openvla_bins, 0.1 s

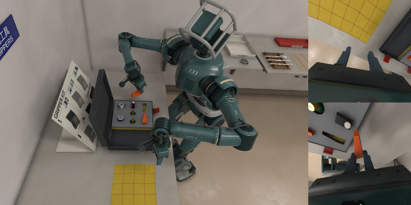R -84 -75 1320, 16 50 85, -69 -56 47, 21. L 12 239 959, -9 70 71, -29 -70 66, 50. Base. Camera 999, 9 -70 -71

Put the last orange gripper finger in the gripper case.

131 132 125 129 119 118 30 128 128 128 128 128 128 115 128 128 128
